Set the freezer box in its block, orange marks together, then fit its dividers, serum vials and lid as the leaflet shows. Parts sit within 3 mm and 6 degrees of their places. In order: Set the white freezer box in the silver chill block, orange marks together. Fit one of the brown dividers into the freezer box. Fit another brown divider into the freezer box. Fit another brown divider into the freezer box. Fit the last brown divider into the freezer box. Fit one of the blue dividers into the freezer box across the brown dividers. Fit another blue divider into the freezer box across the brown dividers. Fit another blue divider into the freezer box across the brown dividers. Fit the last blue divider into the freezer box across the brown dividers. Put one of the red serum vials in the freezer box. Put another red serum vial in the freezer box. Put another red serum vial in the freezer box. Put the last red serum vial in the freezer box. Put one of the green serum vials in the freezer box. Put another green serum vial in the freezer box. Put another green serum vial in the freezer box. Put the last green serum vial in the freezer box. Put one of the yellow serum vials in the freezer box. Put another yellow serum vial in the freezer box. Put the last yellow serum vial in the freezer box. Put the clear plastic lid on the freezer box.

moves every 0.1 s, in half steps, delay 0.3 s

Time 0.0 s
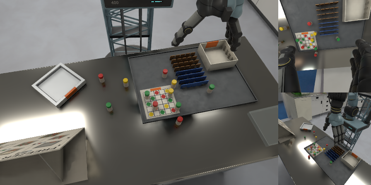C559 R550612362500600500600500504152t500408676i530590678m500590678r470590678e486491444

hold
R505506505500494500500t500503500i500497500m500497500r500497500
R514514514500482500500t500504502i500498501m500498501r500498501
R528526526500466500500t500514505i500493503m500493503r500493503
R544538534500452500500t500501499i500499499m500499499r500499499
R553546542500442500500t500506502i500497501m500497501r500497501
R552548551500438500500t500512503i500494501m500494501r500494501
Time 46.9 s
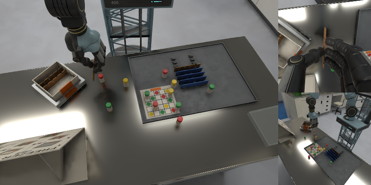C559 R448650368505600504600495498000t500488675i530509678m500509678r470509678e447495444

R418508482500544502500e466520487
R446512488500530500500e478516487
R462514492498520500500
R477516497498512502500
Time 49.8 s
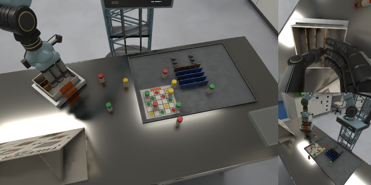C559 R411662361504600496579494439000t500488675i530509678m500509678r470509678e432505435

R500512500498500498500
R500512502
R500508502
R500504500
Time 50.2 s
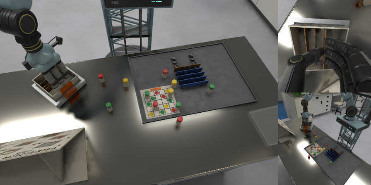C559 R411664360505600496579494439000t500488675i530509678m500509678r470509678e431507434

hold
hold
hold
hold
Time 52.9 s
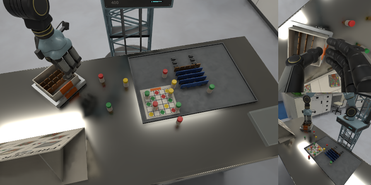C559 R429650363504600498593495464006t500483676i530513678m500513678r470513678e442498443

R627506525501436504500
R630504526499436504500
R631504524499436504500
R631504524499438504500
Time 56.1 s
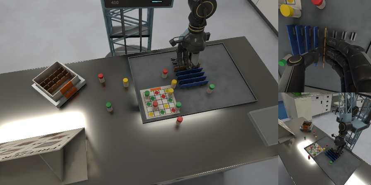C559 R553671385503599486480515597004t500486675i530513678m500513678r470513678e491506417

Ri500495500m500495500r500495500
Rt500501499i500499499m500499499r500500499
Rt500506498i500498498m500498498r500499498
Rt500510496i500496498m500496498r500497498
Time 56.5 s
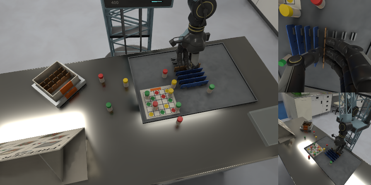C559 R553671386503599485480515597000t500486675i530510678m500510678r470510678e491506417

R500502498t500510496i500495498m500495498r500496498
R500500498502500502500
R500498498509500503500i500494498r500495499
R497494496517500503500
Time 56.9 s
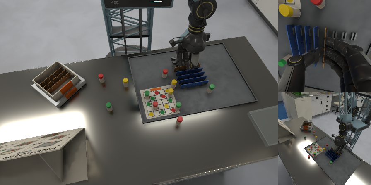C559 R553672385503599486480515597000t500488675i530510678m500510678r470510677e491506417

R499490496523500505500
R501486496523500505500
R504478497516500501500
R502464498
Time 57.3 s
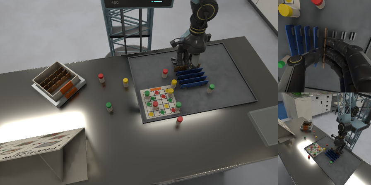C559 R553671385501600492480508598000t500488674i530509678m500509678r470509678e487508413

R499436496502502500500
R489414494500508500500
R447426486500528502500
R400452481502550502500
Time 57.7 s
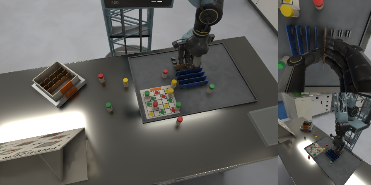C559 R553666385500600503480497598000t500488674i530509678m500509678r470509678e479512409

R375478475504562501500
R368494474506566501500
R369500476506566501500
R371500476504566501500
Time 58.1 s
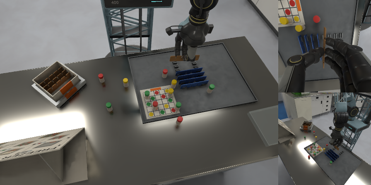C559 R542652382499600503500497600000t500488674i530509678m500509678r470509678e470502422

R371498476502566502500
R371500476504564499500t500508497m500494498r500494497
R368500474504564499500
R369500476504566499500
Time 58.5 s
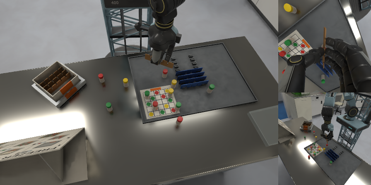C559 R514651377502600507547493588000t500488674i530509678m500509678r470509678e460498432

R370502474502566500500
R370504472502566500500
R368500474502564500500
R371496476502564500500
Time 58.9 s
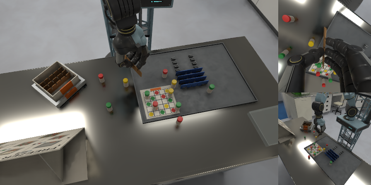C559 R487651371507599508583490555000t500488675i530509678m500509678r470509678e452497438

R369496476502566498500
R366498474502566498500
R362498473502564498500
R368494474500562498500
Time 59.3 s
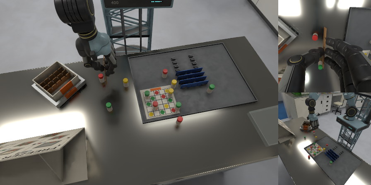C559 R459650365511599505599488509000t500488675i530509678m500509678r470509677e444498441

R391498478500554500500
R417504487500542500500
R446512490498528500500
R463516494498520500500
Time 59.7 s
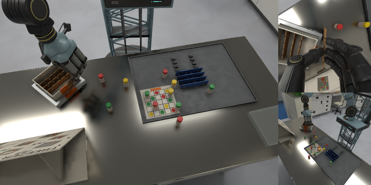C559 R430650359516599500591485462000t500488675i530509678m500509678r470509677e434501441

R480516499
R492514501500504500500
hold
R500502500
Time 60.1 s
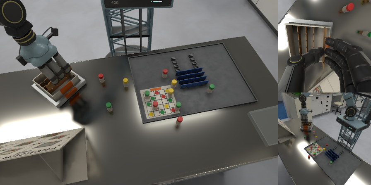C559 R417652356516599496579485441000t500488675i530509678m500509678r470509677e430504440

R502500500498500502500m500495498r500496499
hold
hold
hold
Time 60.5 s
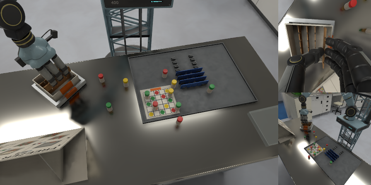C559 R415654356516599495578485439000t500488675i530509678m500509678r470509677e429505439

R501504504499500496500
R501508506497500494500
R499512506
R500512502498500498500
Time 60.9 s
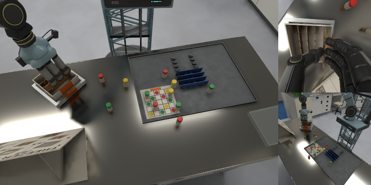C559 R415654356515599495578485439000t500488675i530509678m500509678r470509678e429504439

R500510500r500495498
R498506498
R498506498
R498508498
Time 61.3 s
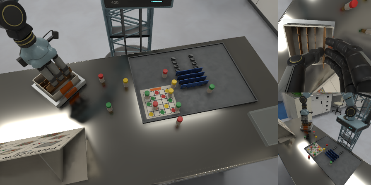C559 R416656357518598493578482440000t500488675i530509678m500509678r470509678e427505440

R498510502498500500500
R501510504494500503500
R503510506493500505500
R505510503495500505500
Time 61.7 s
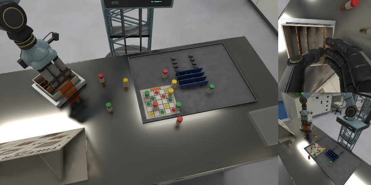C559 R415657357518598493578482440000t500488675i530509678m500509678r470509678e426506439

R502512502
R500512502
R500512502
R500510502
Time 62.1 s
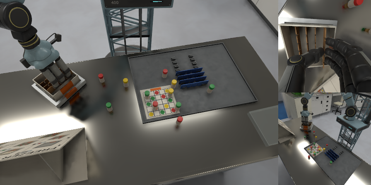C559 R415660358515598489578481440000t500488675i530509678m500509678r470509678e426506440

R500508502
R500498500
Rr500494497
hold
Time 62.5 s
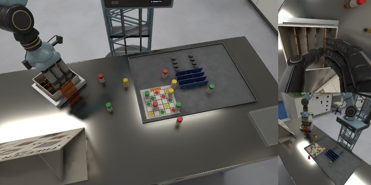C559 R415662358515598489578481440000t500488675i530509678m500509678r470509678e425507439

hold
hold
hold
R500498502t500504499i500497499m500497499r500497499
Rt500501500i500499500m500499500r500499500
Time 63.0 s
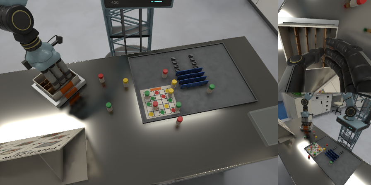C559 R415662358515598489578481440000t500488675i530509678m500509678r470509678e425507439

Rt500499500i500501500m500501500r500501500
hold
Rt500499499i500501499m500501499r500501499
Rt500499500i500501500m500501500r500501500
Rt500496500i500503500m500504500r500504500
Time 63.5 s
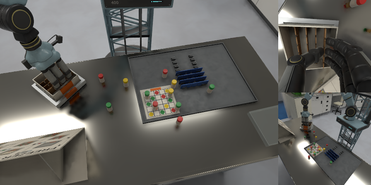C559 R415662358515598489578481440000t500487675i530510678m500510678r470510678e425507439

Rt500496500i500503500m500503500r500503500
Rt500497500i500504500m500504500r500504500
R500496500i500503500m500503500
R500478500t500500501
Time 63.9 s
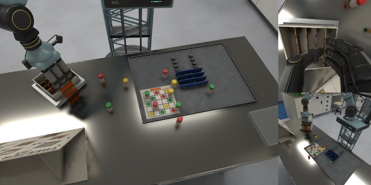C559 R415662358515598489578481440002t500485675i530511678m500511678r470512678e425507439

R500456500t500500501r500501500
R500440500i500501500
R502438500t500499500
R502452500
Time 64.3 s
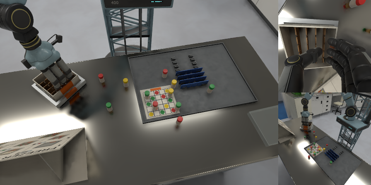C559 R415660358515598489578481440009t500483675i530515678m500515678r470515678e426506440

R502472500
R500488500
R500496500
hold
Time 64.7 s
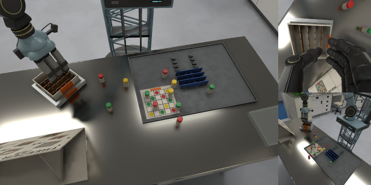C559 R416648358515598489578481440010t500482676i530516678m500516678r470516678e431501446

hold
Ri500501500m500501500r500501500
Rt500490505i500516504m500511504r500516504
Rt500469508i500549506m500535507r500549506
Rt500441505i500581495m500557504r500581495
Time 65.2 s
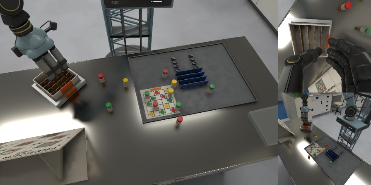C559 R416646358515598489578481440011t500482676i530516678m500516678r470516678e432500447

Rt500439498i500583481m500558497r500584481
Rt500450493i500554480m500544493r500554480
Rt500473493i500525486
Rt500487495i500515489r500515489
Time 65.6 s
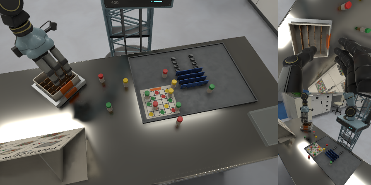C559 R416646358515598489578481440067t500456683i530560685m500547685r470560685e432500447

Ri500511492
R504500501t500499498i500510493m500499499r500510492
R523502503500504502500t500504499m500495500r500505496
R549502503503508504500t500508499m500492499
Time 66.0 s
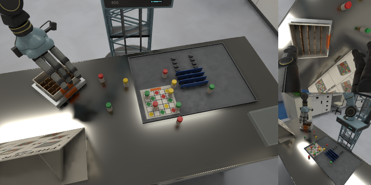C559 R416646358515598489578481440152t500410678i530615664m500590679r470615664e432500447

R587504503505512505500t500510500m500490500
R615506498505516505500t500510500m500490500
R623510499505516505500t500509500m500490500e562484484
R617512500505516505500t500507500m500490500e556490483
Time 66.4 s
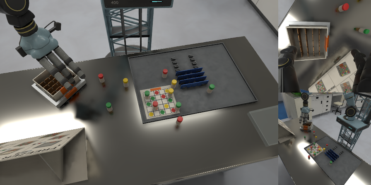C559 R420647358514598489576483438148t500413676i530624658m500585679r470624657e435499446

R613512501505514505500t500506499m500489499
R613508499505514505500t500506500m500489500
R613502497505514505500t500507499m500489500
R611502499507516503500t500508499m500489500
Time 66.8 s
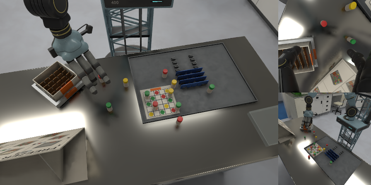C559 R445649358508599491569488429125t500424677i530623658m500572678r470625657e449495443

R610504503507516503500t500508500m500488500
R613504501507516503500t500508500m500488500
R615504500507516503500t500509500m500488500
R617508500507516503500t500509500m500488500
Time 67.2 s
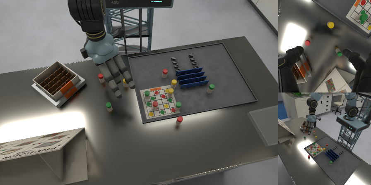C559 R469650358504600495561494421104t500431676i530623659m500559678r470625657e462494439

R622510501507516503500t500509500m500488500
R626512501509516503500t500509500m500488500
R628514500509518503500t500509500m500488500
R628514500509518503500t500510500m500488500
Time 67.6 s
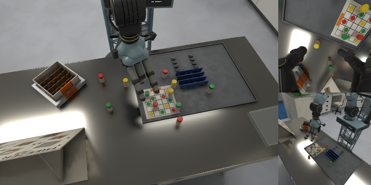C559 R493651359500600499550499414081t500440676i530623659m500545678r470625657e474495434

R630512504509518503500t500511500m500488500
R630510504507518503500t500512500m500489500
R630512502507518503500t500512500m500488500
R615514500506516501500t500512500m500489500
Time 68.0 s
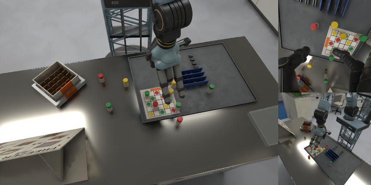C559 R521654359497600506538506408057t500450676i530623659m500531678r470625657e488500426

R593518500506512499500t500512500m500495500e539532466
R565518500504510499500t500513500m500496500
R540520500502506500500t500513500
R524522500502504498500t500513500
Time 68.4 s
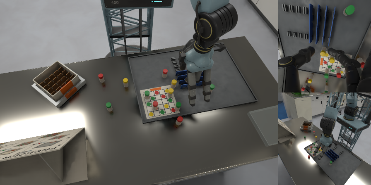C559 R548657360496599512525512404031t500463676i530623659m500517678r470625657e502506419

R510518498t500506500m500498500
R500512500t500506497i500500499m500489495r500497502
Rt500502500i500502498m500500499r500501500
R500500500t500504500i500502498m500502500
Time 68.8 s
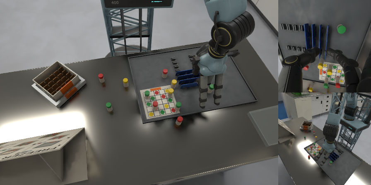C559 R558661360496599514520515403013t500477676i530623659m500513678r470625657e508511414

Rt500505498i500502498m500495498r500499501
Rt500512495i500498502m500483492r500493506
R500508500t500512495i500494505m500481491
R498524498t500497502i500505495m500507503r500502498
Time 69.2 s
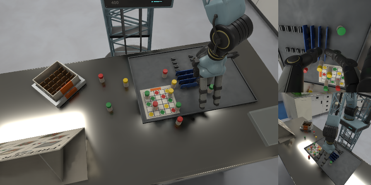C559 R559663360497599514520515403005t500482675i530621660m500510677r470624657e508512413

R497534496t500500501i500505496m500501501r500502498
R497534496t500499502i500507494m500508503r500505496
R500528498m500505502
R500522498r500502498
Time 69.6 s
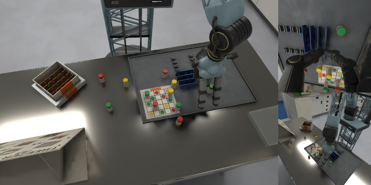C559 R558665360497599514520515403000t500486674i530618663m500505675r470619661e508513412

R500514500
hold
Rm500497500
Rm500495500
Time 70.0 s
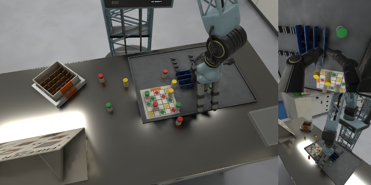C559 R558671359497599515520515403004t500484676i530625657m500512678r470624657e510516408

hold
Rt500502499m500499499
R498502502496500499500t500505498i500498502m500496497r500498502
R498498502486500498500t500507497i500494505m500492496r500495505
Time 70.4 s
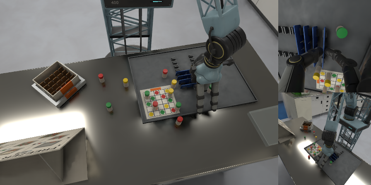C559 R558672359497599515520515403001t500485676i530625657m500510678r470624657e510517408

R499494504477500495500t500508497i500491508m500491496r500493506
R499488504475498496500i500492507r500492506
R498480502481500497500i500492506r500492506
R500470502490500498500i500492506r500492506
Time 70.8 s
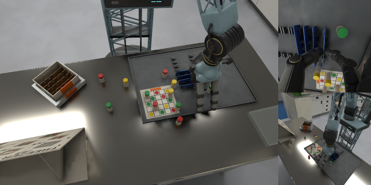C559 R558671360498600508520509402000t500486675i530621660m500507677r470622659e510515410

R496450499i500494504r500492505
R489422496i500498501r500492505
R459416496498506500500r500492505
R415440497496514499500i500502499r500492505
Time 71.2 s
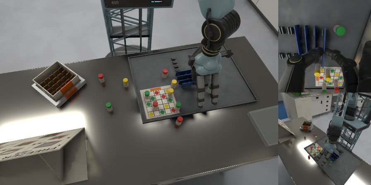C559 R558666360501600497520497402000t500487675i530609669m500508677r470612667e511509418

R382470498496518499500r500492505
R370488500498520498500r500493504
R369494504496522499500
R369498506494522499500
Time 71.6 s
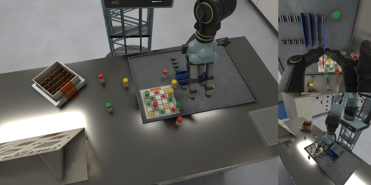C559 R546652359501600494514494401000t500487675i530604673m500508677r470602673e502500429

R371498504494520501500
R372500498496520501500
R370502496496522501500
R368502496494522501500
